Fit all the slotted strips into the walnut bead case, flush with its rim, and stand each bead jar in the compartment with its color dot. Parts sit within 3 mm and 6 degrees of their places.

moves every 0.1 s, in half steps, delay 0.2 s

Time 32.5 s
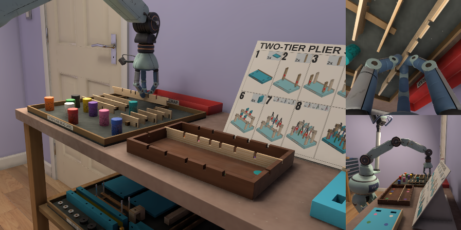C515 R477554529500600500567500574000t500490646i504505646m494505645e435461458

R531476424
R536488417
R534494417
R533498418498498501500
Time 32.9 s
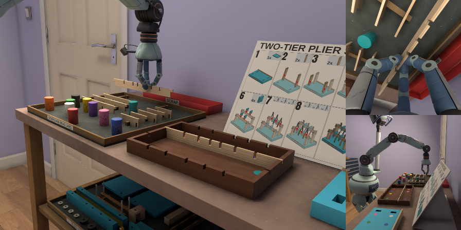C515 R482547516500600500567500574000t500490646i504505646m494505645e436451448

R532498417
R533498416500498500500
R533500416
R533500416
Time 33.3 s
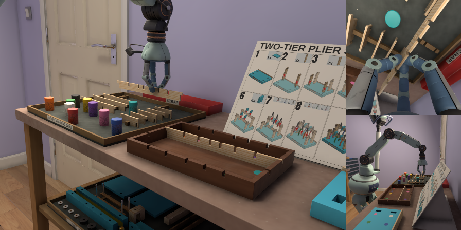C515 R489546498500600500567500575000t500490646i504505646m494505645e438444438

R533498416497498499500
R533498418
R533498418498498501500
R534500417
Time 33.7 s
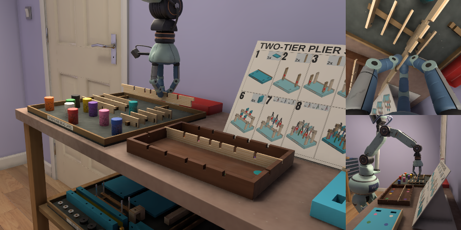C515 R497546479500600500566500575000t500490646i504505646m494505645e439439429

R535502415
R535502415500498500500
R533500416
R533500414
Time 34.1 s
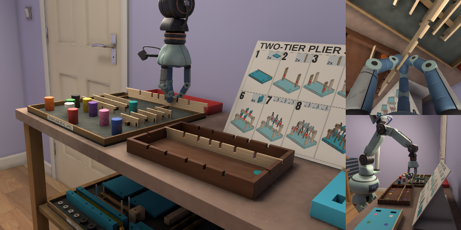C515 R504546460499600500565500576000t500490646i504505646m494505645e441437421

R532500412497498499500
R533498411
R534498413
R533500414500498500500
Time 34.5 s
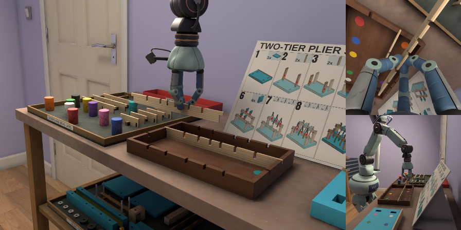C515 R511546441500600500564500577000t500490646i504505646m494505645e444436414

R533502416
R533502416
R533502418
R530510426
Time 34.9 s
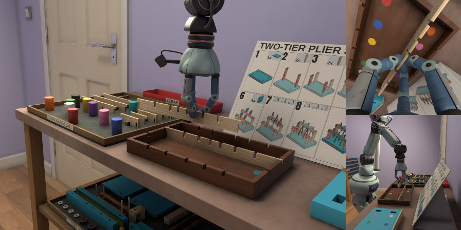C515 R518546422499600501563500578000t500490646i504505646m494505645e447437407

R526522437498498501500
R522524451
R512522467
R507520483
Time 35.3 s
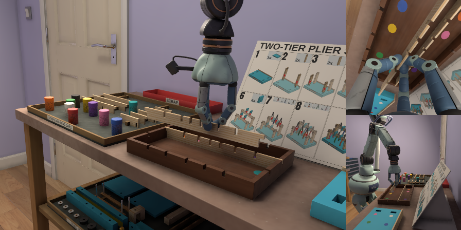C515 R524549407499600500562501578000t500490646i504505646m494505645e452440402

R502518495
R500514500499500498500
R500510500
hold
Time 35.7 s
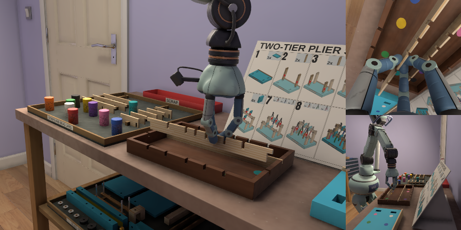C515 R525554404499600500562501578000t500490646i504505646m494505645e454442401

hold
hold
R498500501
R497500499500500504500
R497502499498500505500
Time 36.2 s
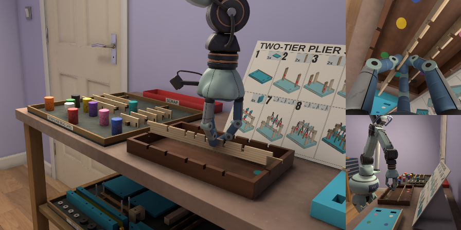C515 R525555404500600500562500578000t500490646i504505646m494505645e454442401

R499504498
R500504500
R499504498
R500504500
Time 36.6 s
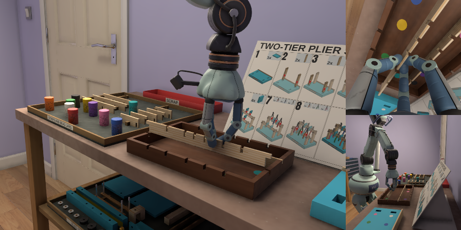C515 R525555403497600499562502578000t500490646i504505646m494505645e455443401

R500506500
R498508501
R498508501
R500508500
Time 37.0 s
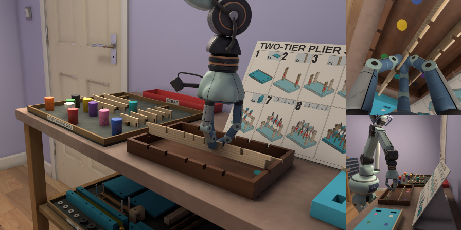C515 R525557403497600499562503578000t500490646i504505646m494505645e456444401

R500508500
R499508498
R500506500
R500506500
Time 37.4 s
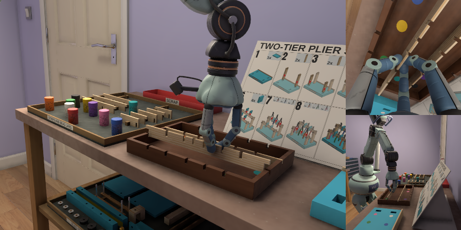C515 R525558403497600499562503578000t500490646i504505646m494505645e456444401

R500506500
R500506500
hold
hold
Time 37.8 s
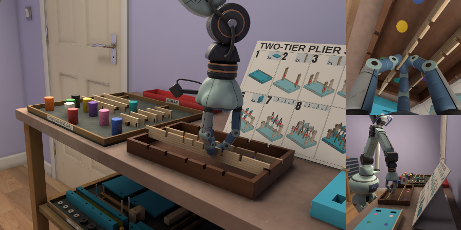C515 R525560403497600499562502578000t500490646i504505646m494505645e457445402

hold
R502500499
hold
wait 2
R501500502
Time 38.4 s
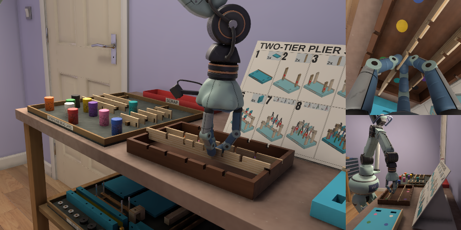C515 R525560403497600499562503578000t500490646i504505646m494505645e457445401

R501502502499500498500
R500502500
R499502498499500498500
hold
hold
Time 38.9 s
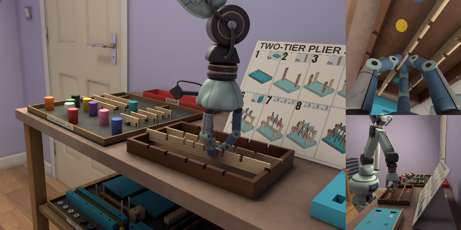C515 R525560403498600499562502578000t500490646i504505646m494505645e457445402

hold
R500500500501502502500
hold
hold
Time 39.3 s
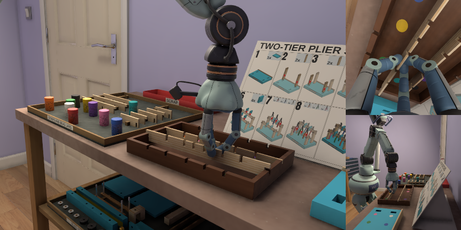C515 R525560403498600499563502578000t500490646i504505646m494505645e457445402

R500502500
R500504500
R500504500
R500504500
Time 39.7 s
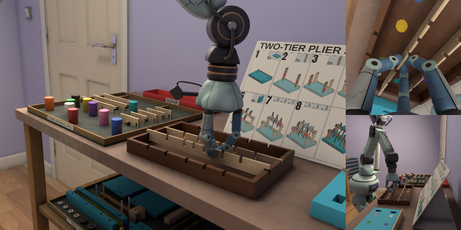C515 R525561403498600499563502578000t500490646i504505646m494505645e457445402

R500504500
R500504500
Rt500523486
hold
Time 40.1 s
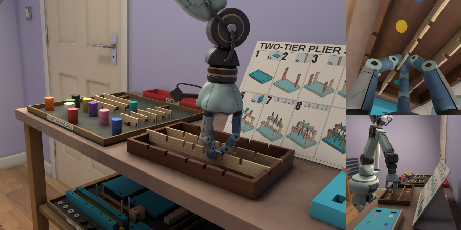C515 R525562403498600499563502578000t500490646i504505646m494505645e458446402

hold
R500502500
R500504500
R502506499
R502504499
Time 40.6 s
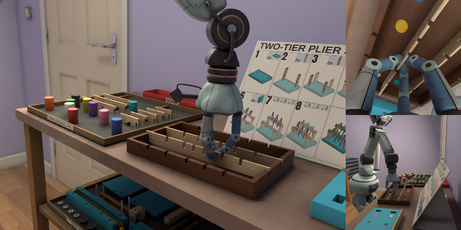C515 R525562403498600499563502578000t500490646i504505646m494505645e458446402

R502504499
hold
R500504500
hold
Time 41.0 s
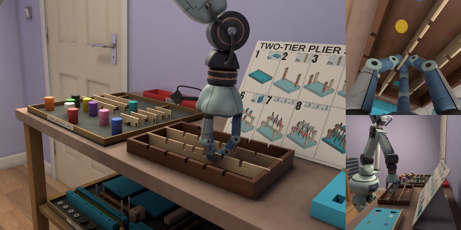C515 R525563403498600499563502578000t500490646i504505646m494505645e458447402

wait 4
R498502501
hold
hold
Rt500517490i481487484m520487485
Rt500506497i493495496m507495496
Rt500499500i501500500m499500500
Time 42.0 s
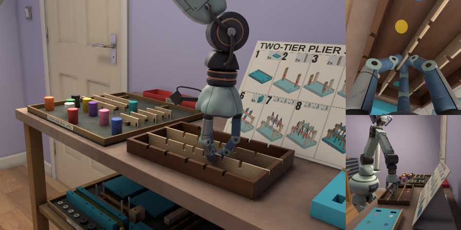C515 R525563403498600499563502578000t500490646i504505646m494505645e458446402

Rt500497500i502501500m497502500
Rt500496500i504502500m496502500
Rt500492499i510504499m493503500
Rt500493500i511504500m493503501
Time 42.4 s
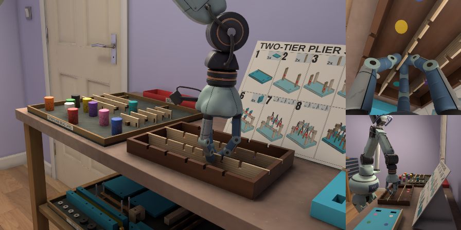C515 R525563403498600499563502578007t500486647i507506646m491507646e458446402

Rt500497500i507503501
Rm497501500
R502498499t500501500
Ri500499500m499500500
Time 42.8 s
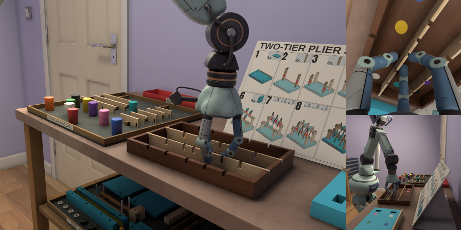C515 R525563403498600499563502578022t500480647i517510647m485509647e458446402

R499496498
R500494500
R500490500
R500486500
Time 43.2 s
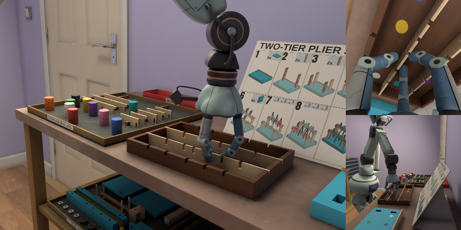C515 R525562403498600499563502578022t500481647i517509647m484509646e458446402

R500480500
R500476500
R500484500
R502494499
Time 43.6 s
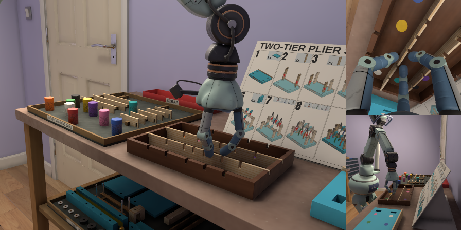C515 R525558403498600499563502578022t500481647i517509647m484509646e456444401

hold
R500500500
R498498501t500498500i501501500m498501500
R495486512
R487472527502500499500
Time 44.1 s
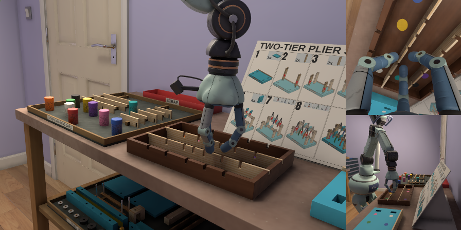C515 R525557403498600499563502578022t500481647i517509647m484509646e456444401

R475460544501500497500
R467456559501500497500
R461470574501500497500
R456488581
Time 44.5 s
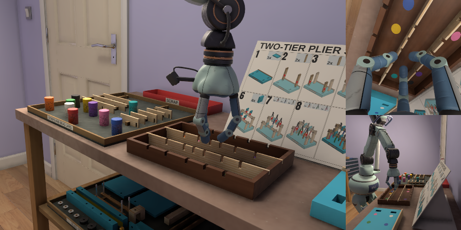C515 R521551410499600499563501578025t500479647i518510647m482510646e449438405

R453498584501502502500
R452500583
R452500583
R454500582502502499500
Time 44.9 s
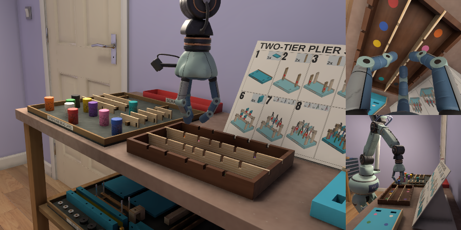C515 R512548428500600499564501577026t500479647i518510647m482510646e443434411

R454500582
R453500580
R454498582
R452500583501502502500
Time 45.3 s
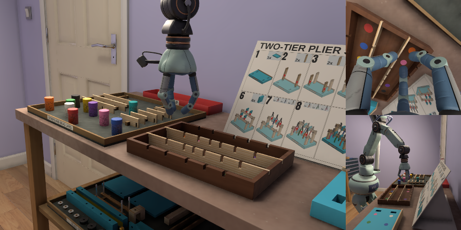C515 R502548446501600500564500577026t500479647i518510647m482510646e438433417

R452500583
R456500581
R456500581
R454500582501502502500
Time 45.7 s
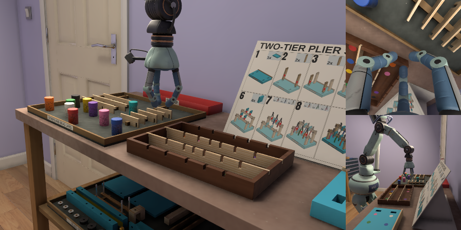C515 R491548464500600499565500576026t500479647i518510647m482510646e435433424

R454500582
R454498582
R457498583502502499500
R455502583
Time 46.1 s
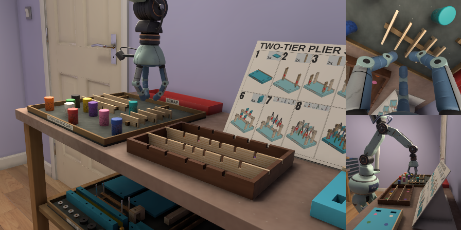C515 R482548482500600499566501575026t500479647i518510647m482510646e432436432

R453504584
R455504583
R454500582501502502500
R453498584
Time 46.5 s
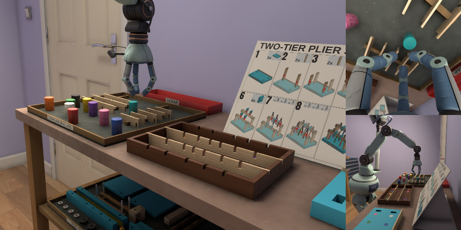C515 R472548501500600499566500575026t500479647i518510647m482510646e430440441

R455498583
R456500581
R456502581502502499500
R458508575
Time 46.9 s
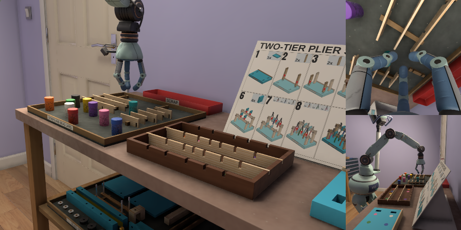C515 R462548519500600499567501574026t500479647i518510647m482510646e427447451

R465526563
R477542543
R489544523
R495538507
